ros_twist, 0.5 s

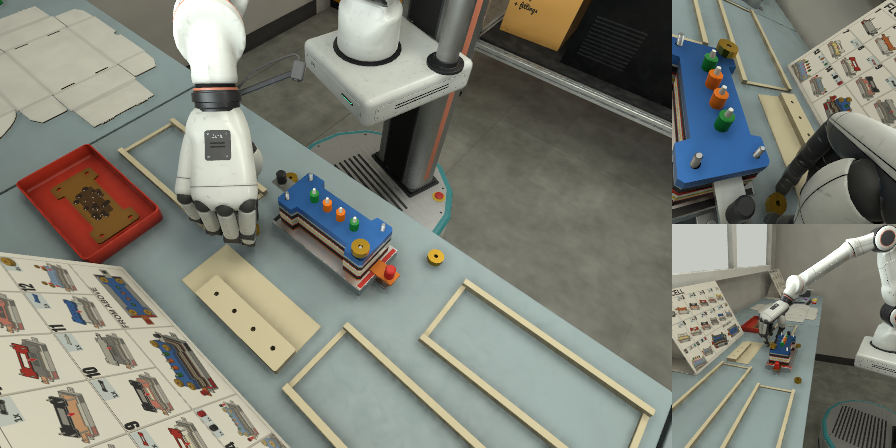R 545 368 22, 0 0 -100, 48 88 0, 10, tips 22 44 177, 22 89 179, 9 61 105, -14 57 94, -30 55 84. Base. Camera 632 753 561, -32 -48 -82, -85 53 2

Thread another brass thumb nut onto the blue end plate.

twist: {linear: {x: -0.001, y: 0.001, z: 0.001}, angular: {x: 0.00, y: 0.00, z: 0.00}}
gripper: {position: 0.000}
thumb: {thumb_x: 0.002, thumb_y: 0.015, thumb_z: -0.008}
index: {index_x: 0.002, index_y: -0.013, index_z: -0.007}
middle: {middle_x: 0.000, middle_y: 0.000, middle_z: -0.013}
ring: {ring_x: 0.000, ring_y: 0.000, ring_z: -0.010}
little: {little_x: 0.001, little_y: 0.003, little_z: -0.011}
cmd_vel: {linear: {x: 0.000, y: 0.000}, angular: {z: 0.000}}
